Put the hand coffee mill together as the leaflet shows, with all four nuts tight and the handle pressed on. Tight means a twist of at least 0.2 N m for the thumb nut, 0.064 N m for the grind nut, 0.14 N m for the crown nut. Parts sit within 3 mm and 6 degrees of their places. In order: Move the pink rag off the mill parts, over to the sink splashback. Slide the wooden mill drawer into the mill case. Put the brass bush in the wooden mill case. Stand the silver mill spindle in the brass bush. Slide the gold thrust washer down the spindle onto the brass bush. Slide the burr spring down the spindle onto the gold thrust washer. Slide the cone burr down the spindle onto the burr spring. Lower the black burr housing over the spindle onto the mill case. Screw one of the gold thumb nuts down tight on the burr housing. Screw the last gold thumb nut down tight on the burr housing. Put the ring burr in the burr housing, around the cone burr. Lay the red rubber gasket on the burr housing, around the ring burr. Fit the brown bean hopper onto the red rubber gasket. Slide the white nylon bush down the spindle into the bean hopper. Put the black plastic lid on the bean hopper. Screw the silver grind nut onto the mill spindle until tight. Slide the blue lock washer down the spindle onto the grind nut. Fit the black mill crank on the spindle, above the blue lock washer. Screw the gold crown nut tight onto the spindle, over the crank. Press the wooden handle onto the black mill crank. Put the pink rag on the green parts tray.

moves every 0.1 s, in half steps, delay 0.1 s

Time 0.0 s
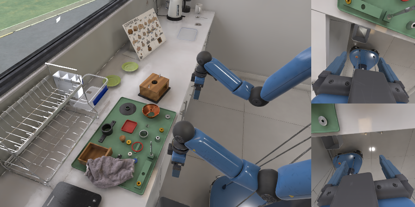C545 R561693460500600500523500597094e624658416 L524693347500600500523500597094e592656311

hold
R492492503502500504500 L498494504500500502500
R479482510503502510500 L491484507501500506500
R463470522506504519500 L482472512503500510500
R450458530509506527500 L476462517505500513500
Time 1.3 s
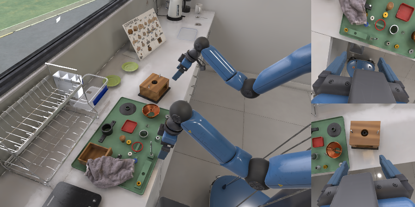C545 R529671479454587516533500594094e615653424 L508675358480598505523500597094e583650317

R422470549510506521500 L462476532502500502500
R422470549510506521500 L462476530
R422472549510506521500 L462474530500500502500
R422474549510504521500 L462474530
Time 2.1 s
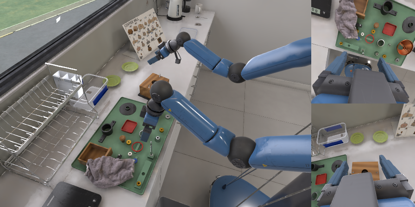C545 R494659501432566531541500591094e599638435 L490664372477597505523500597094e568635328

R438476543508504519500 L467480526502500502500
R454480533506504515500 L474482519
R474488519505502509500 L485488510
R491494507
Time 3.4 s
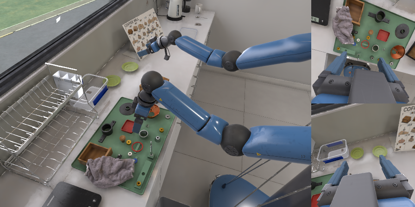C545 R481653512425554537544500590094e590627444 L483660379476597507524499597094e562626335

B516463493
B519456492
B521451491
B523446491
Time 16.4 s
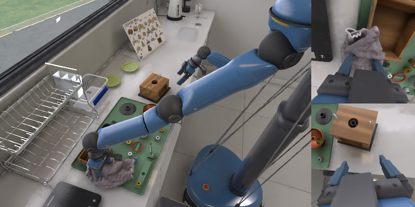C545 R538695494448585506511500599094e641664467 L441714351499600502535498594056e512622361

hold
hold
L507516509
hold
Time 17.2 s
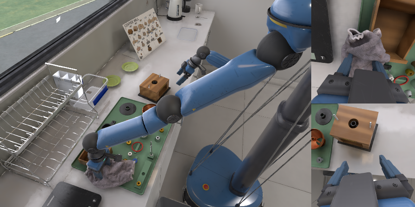C545 R537695494448585506511500599094e641664467 L441715350499600500535500594059e512622362

L507516509498500498490
L507516507498500498490
L507516507498500498490
L502508504498500500490
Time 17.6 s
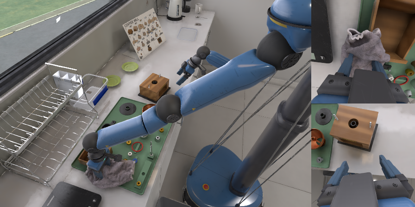C545 R537695494448585506511500599094e641664467 L441716351500600500535500594050e512622362

L502504504500500500490
L500502500500500500490
L500500498500498500490
L498500498498498500490
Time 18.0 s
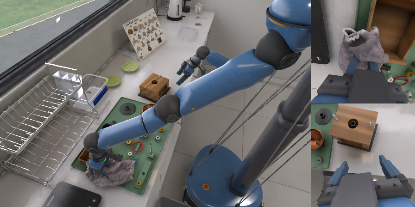C545 R537695494448585506511500599094e641664467 L442717352500600500535500594030e512622362

L500502500500500500490
L500500500500500500490
L502502500500500500491
L500500500500500502495
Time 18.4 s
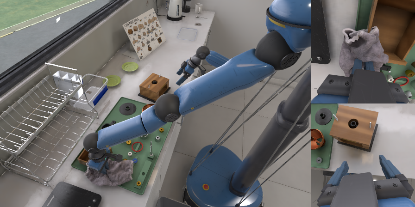C545 R537695494448585506511500599094e641664467 L441717351500600500534500594011e511621362

L500500498500500500495
hold
hold
hold
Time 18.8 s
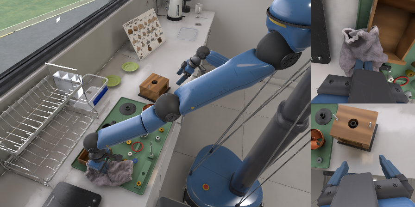C545 R537695494448585506511500599094e641664467 L441717351500600500535500594007e511621362

hold
hold
hold
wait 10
L500488500
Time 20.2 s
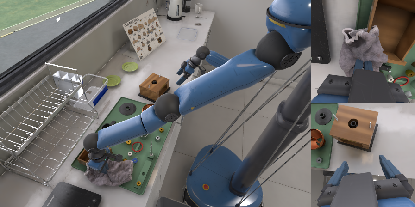C545 R537695494448585506511500599094e641664467 L441717351500600500535500594007e511621362

L498474498
L500460496
L500450496
L502446496
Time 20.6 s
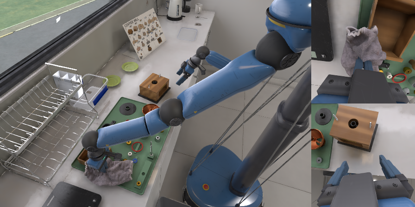C545 R537695494448585506511500599094e641664467 L441711350500600500535500594007e518630363

L501444494
L499438490500500502500
L499430488
L500426484
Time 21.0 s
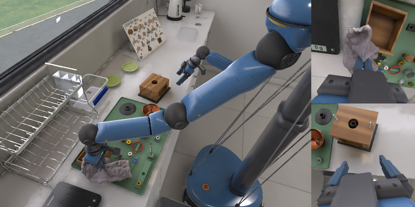C545 R537695494448585506511500599094e641664467 L441698349499600500535500594007e521634362

L498424480502500502500
L500424480502500504500
L502424482
L502424482502500502500
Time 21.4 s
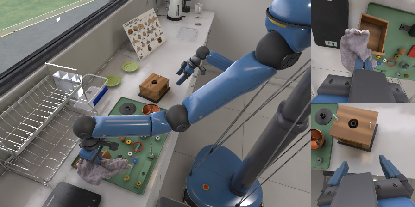C545 R537695494448585506511500599094e641664467 L441684345497600501535500594007e521634361

L502424482502500502500
L502440484
L501456488500500502500
L501476494
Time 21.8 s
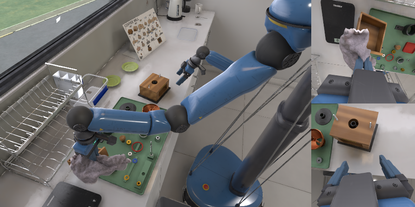C545 R537695494448585506511500599094e641664467 L442668342496600501535500594007e519631358

hold
hold
hold
hold
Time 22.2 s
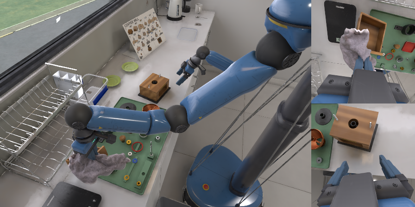C545 R537695494448585506511500599094e641664467 L442666341495600501535501594007e519631358

L500498500502500500500
hold
hold
hold
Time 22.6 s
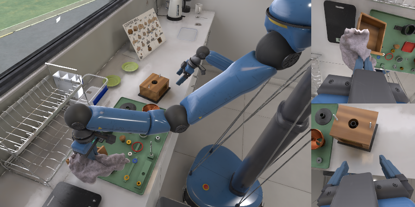C545 R537695494448585506511500599094e641664467 L442666341495600502535500594007e519630358

hold
hold
hold
hold
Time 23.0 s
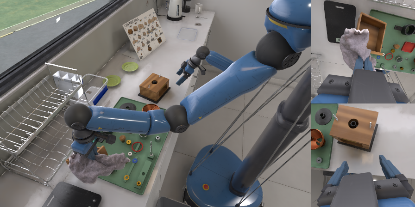C545 R537695494448585506511500599094e641664467 L442666341495600502535500594007e519630358

hold
hold
hold
hold
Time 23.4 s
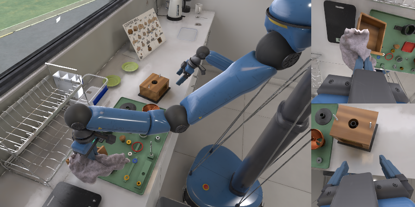C545 R537695494448585506511500599094e641664467 L442666341495600502535500594007e519630358

hold
hold
hold
hold
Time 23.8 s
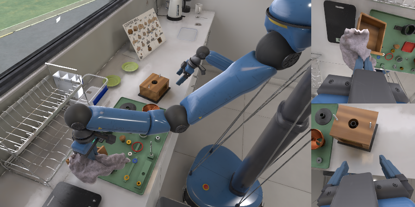C545 R537695494448585506511500599094e641664467 L442666341495600502535500594007e519630358

hold
hold
L499502508
L498506516
L495510526
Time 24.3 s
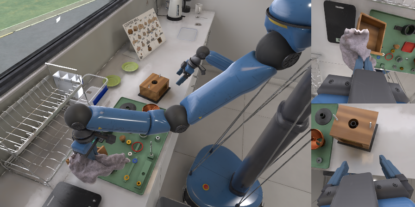C545 R537695494448585506511500599094e641664467 L441666341495600502535500594007e519630358

L494514532
L494516534
L494518534
L494516532
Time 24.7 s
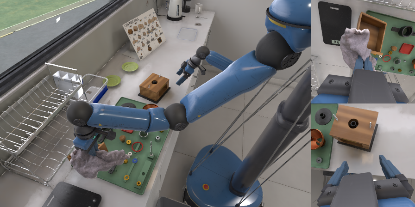C545 R537695494448585506511500599094e641664467 L440669348495600502535500594007e519631361

L496516532
L496516534
L496518534
L496520532
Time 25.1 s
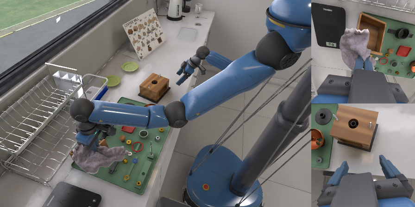C545 R537695494448585506511500599094e641664467 L439674355495600502535500594007e519632365

L496522532
L497522526
L498522520
L499520512
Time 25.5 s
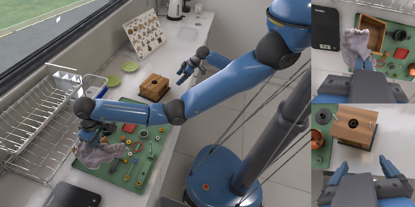C545 R537695494448585506511500599094e641664467 L438679361495600502535500594007e519633368

L499520508
L500520504
L500522502
L500522500
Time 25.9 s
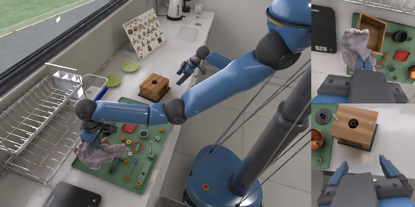C545 R537695494448585506511500599094e641664467 L437684363495600502535500594007e520633369

L500522500
L500518500
L502512502
hold
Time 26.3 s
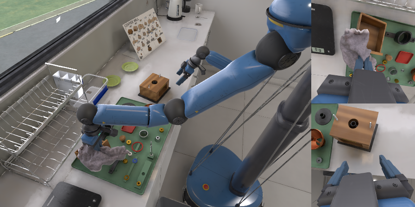C545 R537695494448585506511500599094e641664467 L437689364495600502535500594007e520633369

L500498500
hold
hold
hold
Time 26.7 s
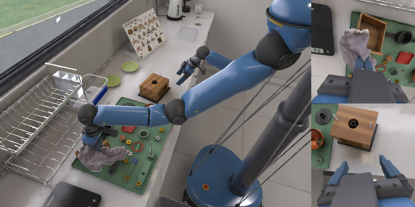C545 R537695494448585506511500599094e641664467 L437690364495600502535500594007e520633369

hold
hold
hold
hold
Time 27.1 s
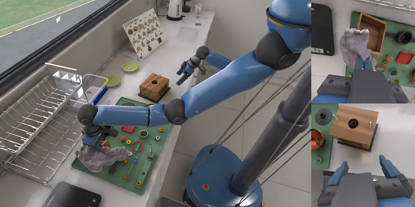C545 R537695494448585506511500599094e641664467 L437690364495600502535500594007e520633369

hold
hold
hold
hold
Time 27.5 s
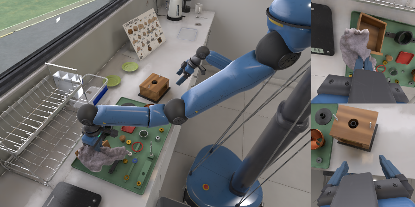C545 R537695494448585506511500599094e641664467 L437690364495600502535500594007e520633369

hold
L502500498
L504504498
L504510497
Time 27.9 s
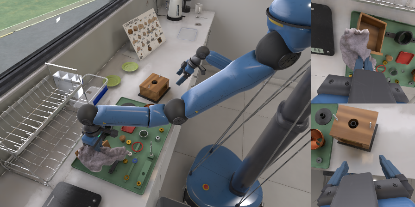C545 R537695494448585506511500599094e641664467 L437690364495600502535500594007e520634369

L507514495
L509516493500500498500
L509516493498500498500
L509516493
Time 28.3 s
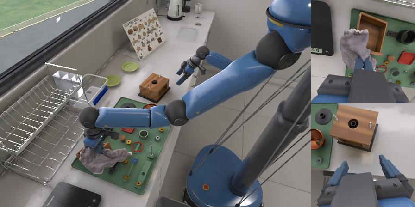C545 R537695494448585506511500599094e641664467 L439693362496600502535500594007e521635368

L511516493
L511516491500500498500
L509516491
L509516493
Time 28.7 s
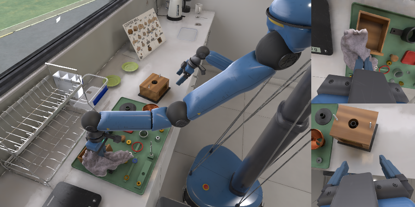C545 R537695494448585506511500599094e641664467 L441697361497600501535500594007e522636368

L509516495498500498500
L509518495
L509518495
L509518493
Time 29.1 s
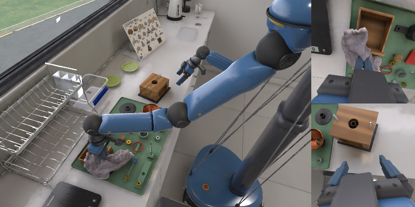C545 R537695494448585506511500599094e641664467 L442701359498600500535500594007e523636367

L509518493500500498500
L509518495
L507516495
L507514495
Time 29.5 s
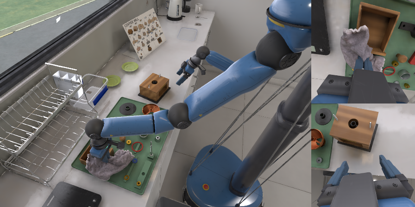C545 R537695494448585506511500599094e641664467 L444705358499600500535500594007e524637367

L506508497
L504504498
hold
hold
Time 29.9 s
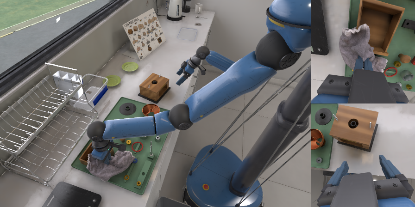C545 R537695494448585506511500599094e641664467 L445707357499600500535500594007e525638367

hold
L500502498
L499506494
L499510490
L499512488
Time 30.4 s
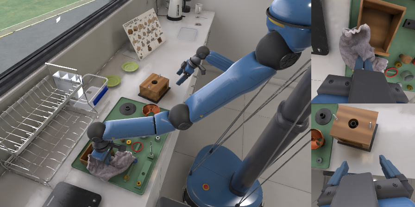C545 R537695494448585506511500599094e641664467 L445708357499600500535500594007e524638366

L499512488
L499512488
L498514486
L498514486498500498500
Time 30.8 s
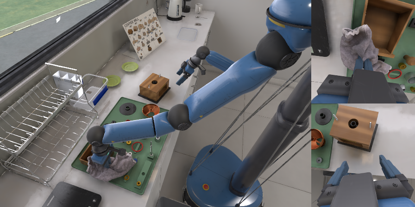C545 R537695494448585506511500599094e641664467 L445711354499600500535500594007e523637365

L497510490
L497506494500500500500
L500502496
hold
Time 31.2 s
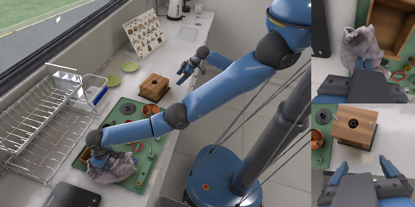C545 R537695494448585506511500599094e641664467 L444713352500600500535500594007e521634364

hold
L500500500
hold
hold
L500500500500500500540
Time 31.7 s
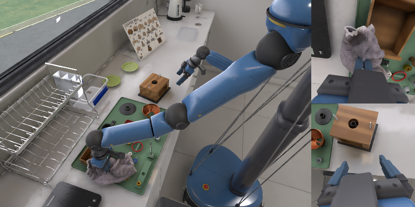C545 R537695494448585506511500599094e641664467 L444713351500600500535500594007e521634364

L500500500500500500540
L500498500500500500540
L500498500500500500540
L502500500500500500540
L502500500500500500529
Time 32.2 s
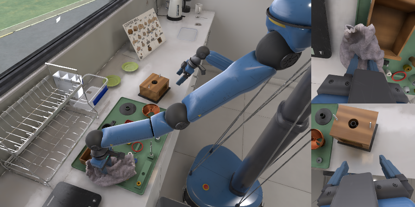C545 R537695494448585506511500599094e641664467 L444713351500600500535500594037e521634364

hold
hold
hold
hold
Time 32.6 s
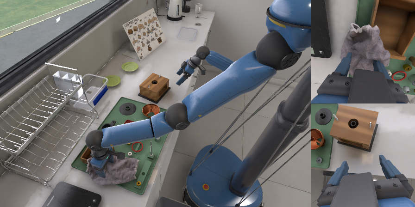C545 R537695494448585506511500599094e641664467 L445713351500600500535500594066e521634364

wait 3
L500490500
L500476498
L502462496
L509450495
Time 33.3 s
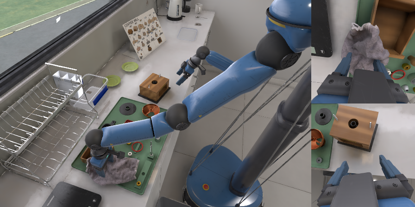C545 R537695494448585506511500599094e641664467 L444711351500600500535500594066e522635364

L515446490
L524448485
L530448482
L535452480
